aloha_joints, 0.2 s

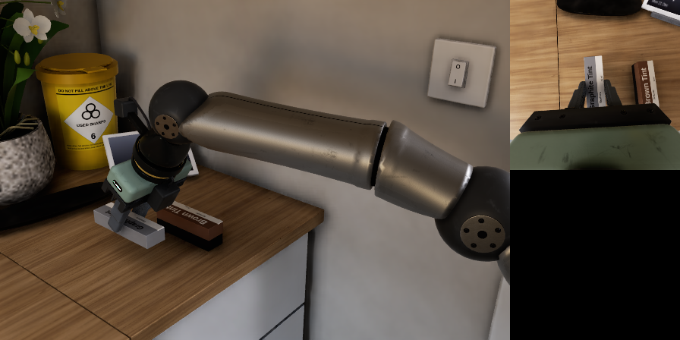R joints -18 48 -1 38 -10 63 20, 791 206 87, 55 0 -84, 0 -100 0, 33. Torso joints 338. Camera 178 670 498, 57 -71 -41, -77 -63 1
[-0.321, 0.831, -0.011, 0.659, -0.182, 1.102, 0.349, 0.30, 0.338]

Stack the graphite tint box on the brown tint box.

[-0.321, 0.836, -0.011, 0.650, -0.183, 1.108, 0.348, 0.26, 0.338]
